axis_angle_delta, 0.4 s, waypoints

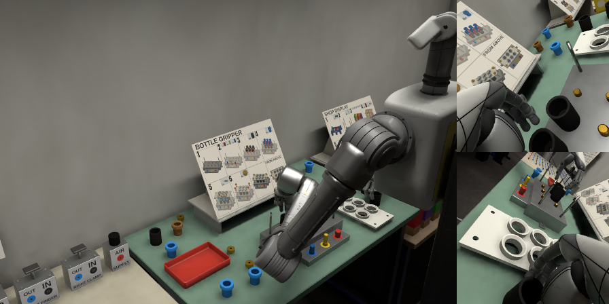R 391 -417 50, 0 1 -100, 27 96 1, 39, tips 14 21 134, 25 76 135, 7 76 136, -11 44 71. L 478 62 120, 0 0 -100, -80 60 0, 53, tips 13 -16 134, 26 -85 136, 7 -85 136, -11 -45 64. Base. Camera -430 1126 1016, 69 -59 -42, -66 -75 -1

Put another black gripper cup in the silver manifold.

right position: 0.1 0.3 1.6; gripper: 2.2; thumb: 0.2 2.1 -0.5; index: -0.1 -0.9 -0.2; middle: -0.1 -1.0 -0.4; ring: 0.0 0.0 -0.3
left position: 3.0 6.6 5.4; rotation: 0.00 0.00 1.00 5.1; gripper: 5.6; thumb: 0.0 0.2 0.0; index: 0.0 -0.2 0.0; middle: 0.0 -0.2 0.0; ring: 0.0 0.1 0.7
base: 0.0 0.0 0.0
